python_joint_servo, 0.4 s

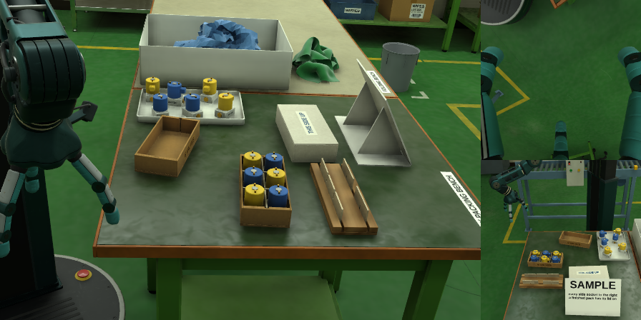R joints 3 50 25 -2 -115 -3, 536 -28 123, 0 0 -100, 100 0 0, 148, tips 0 -84 153, 73 42 153, -73 42 153. Torso joints 811. Base. Camera 1198 -185 586, -71 50 -49, 55 84 7
arm.servo_j([0.052, 0.875, 0.439, -0.037, -2.013, -0.056])
arm.gripper.move(0.148)
arm.move_thumb(0.000, -0.084, 0.153)
arm.move_index(0.073, 0.042, 0.153)
arm.move_middle(-0.073, 0.042, 0.153)
torso.move(0.811)
base.move(0.000, 0.000, 0.000)

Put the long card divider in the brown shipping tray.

arm.servo_j([0.050, 0.883, 0.422, -0.035, -2.001, -0.053])
base.move(0.013, 0.001, 0.122)
